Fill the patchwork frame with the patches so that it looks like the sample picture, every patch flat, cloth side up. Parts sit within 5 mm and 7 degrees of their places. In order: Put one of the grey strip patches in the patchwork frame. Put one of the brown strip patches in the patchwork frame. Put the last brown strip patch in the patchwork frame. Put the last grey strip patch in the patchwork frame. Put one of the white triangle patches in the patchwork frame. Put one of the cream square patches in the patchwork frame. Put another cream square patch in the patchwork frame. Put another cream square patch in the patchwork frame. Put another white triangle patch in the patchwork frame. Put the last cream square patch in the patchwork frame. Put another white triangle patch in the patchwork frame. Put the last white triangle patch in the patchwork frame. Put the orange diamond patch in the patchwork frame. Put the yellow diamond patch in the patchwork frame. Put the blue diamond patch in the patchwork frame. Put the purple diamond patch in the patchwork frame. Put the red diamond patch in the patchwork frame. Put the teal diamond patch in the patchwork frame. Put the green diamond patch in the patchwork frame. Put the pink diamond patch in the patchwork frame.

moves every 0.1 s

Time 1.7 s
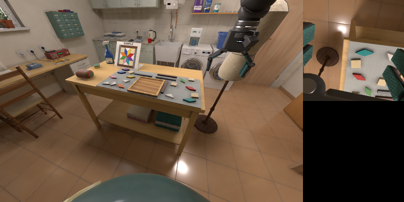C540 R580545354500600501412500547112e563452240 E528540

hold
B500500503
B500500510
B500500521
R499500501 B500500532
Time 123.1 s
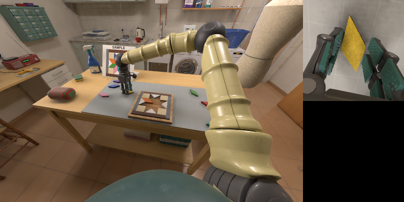C542 R454615413499600501471500404038e562521372 E478541

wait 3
R500500500500500500495
hold
hold
R500491499
R502482499500499500500e505495497
R508474496500493500500e514493495
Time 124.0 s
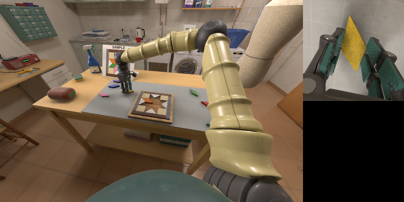C542 R455611413499600501471500404038e563519371 E478541

R518473492500488500500e523492493
R531479486500485500500e536493491
R541487482500483500500e545498490
R546494480500483499500e550502489
R547498479499483499500
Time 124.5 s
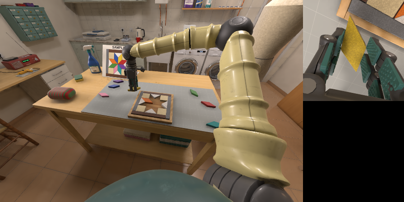C542 R472602405499600502499502400038e583517366 E478541

R547500479499483499500
R547500479499483499500
R547500479500483500500e551515484
R547500479500482500500
R544502481499483499500
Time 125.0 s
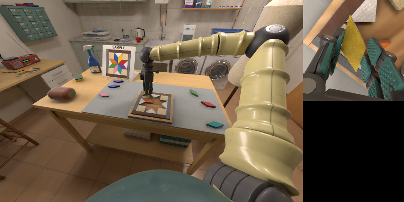C542 R498602394498600502532502405038e612523357 E478541

R538504483499483499500
R526508488499483499500
R517511492500485499500
R508509496500490499500
R502504498
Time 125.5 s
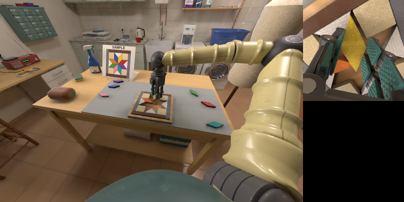C542 R511606388499600501556501417038e625529352 E478541

hold
hold
R501501500
R501503500e502505501
R501504499
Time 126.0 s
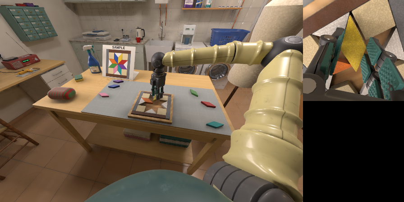C542 R512607389499600501557501418038e625530352 E478541

R501505499
R500505500
R500505501
R500505501
R500505501
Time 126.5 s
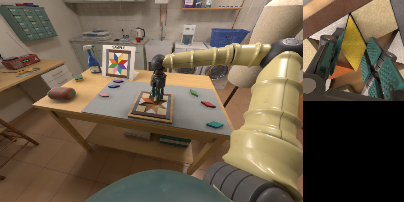C542 R512610389499600501557501418038e625532352 E478541

R500504501
R500503500
hold
hold
hold
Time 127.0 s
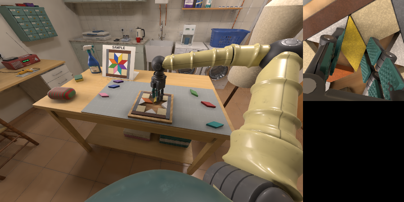C542 R512611389499600501557501418038e625532353 E478541

R499500500500499500514
R499500500500499500506
R499499500500500500500
hold
hold
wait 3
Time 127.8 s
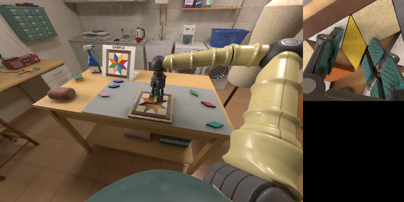C542 R512611389499600501557501418044e625532353 E478541

R498490500500501500500
R494480503500502500504
R481478509500504500500e482488507
R467484516500505499500e467486516
R458493521500505499500
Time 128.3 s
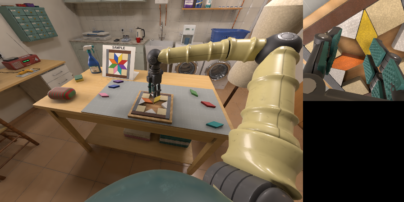C542 R504603393500600501553501415048e617527356 E478541

R453498523500506500500
R453500523500506501500
R452500524501506501500e451494519
R452500525501506500500e451498518
R452500525501505500500e450498516
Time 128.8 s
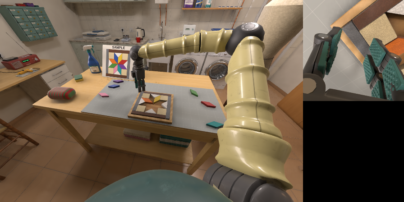C542 R479602406500600500543500410048e589521366 E478541

R453500524501505501500e451499514
R453501523501506501500e450501512
R452501524501506500500e450503510
R452500525501506500500e448505509
R452500524501506501500e449506507
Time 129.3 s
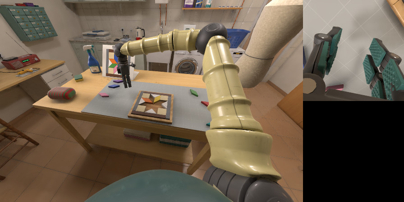C542 R453602419500600500533500406048e561522373 E478541

R453500524501506501500e448510506
R453501525501506500500e447512504
R453503525501506500500e446514502
R457507522501506501500e450516501
R464511518501506501500e457518500
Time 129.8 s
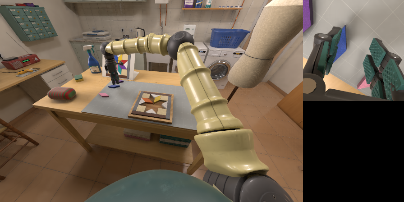C542 R427603432500600500522500403048e532530374 E478541

R477515513501505500500
R488517507501505500500
R496510503
R500503501
hold
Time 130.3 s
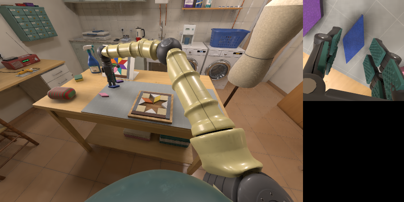C542 R420609436500600500516500401048e522535374 E478541

hold
R501507500501501500500
R501514501
R501514500
R500509500
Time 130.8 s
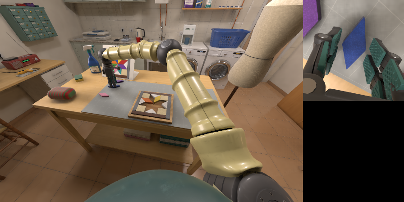C542 R421614436500600501515501401048e523536375 E478541

hold
hold
R500500500500500500485
hold
hold
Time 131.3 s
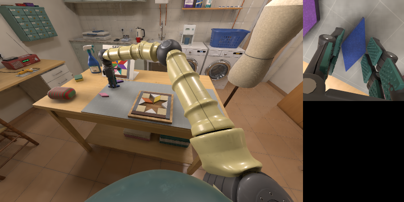C542 R421615436500600501515501401037e523536375 E478541

hold
hold
R500500499500500500496
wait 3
R500490500
R501481499500501500500e503493498
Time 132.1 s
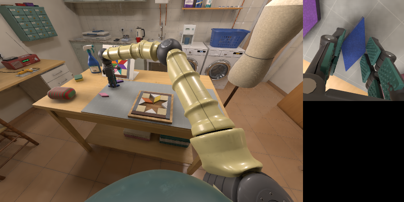C542 R421612436500600501515501401037e523536375 E478541

R506474496500507500500e510487497
R514474492500513500500e518480496
R525478486500517500500e530475496
R534485480500518500500e539475496
R539492478499518500500e543477495
